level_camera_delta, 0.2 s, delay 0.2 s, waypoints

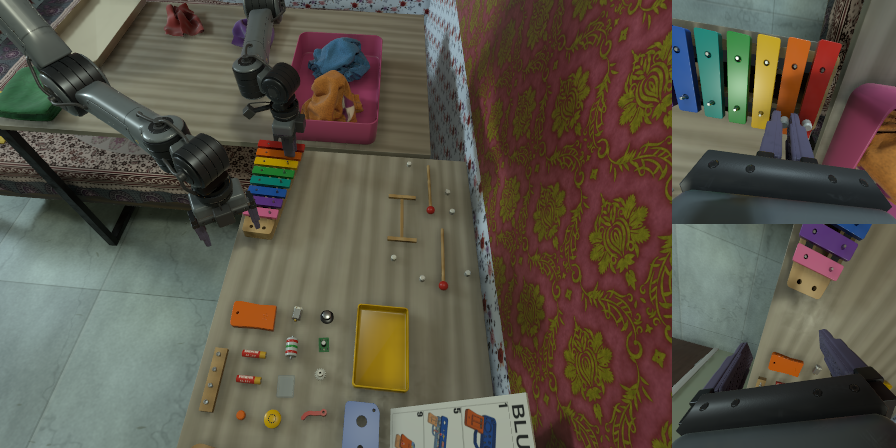R -221 672 429, 0 100 0, 91 0 41, 94. L -126 754 736, 0 100 0, 15 0 99, 12. Base. Camera 1618, 0 84 55, 100 0 0

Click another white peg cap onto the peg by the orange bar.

R499501500 L500504500501500499488 B500500500
